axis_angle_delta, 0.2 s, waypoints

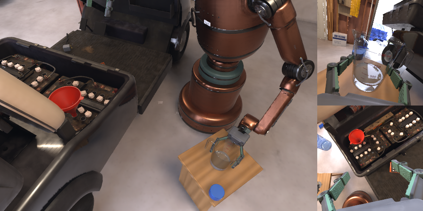R 723 -156 632, 38 18 -91, 43 -90 0, 138. L 341 572 146, 89 44 -14, 44 -90 0, 114. Camera 801 853 1091, -23 -59 -78, -93 36 0

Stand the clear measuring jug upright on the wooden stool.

right position: 0.0 0.0 0.0
left position: 0.0 0.0 0.0; gripper: 10.0
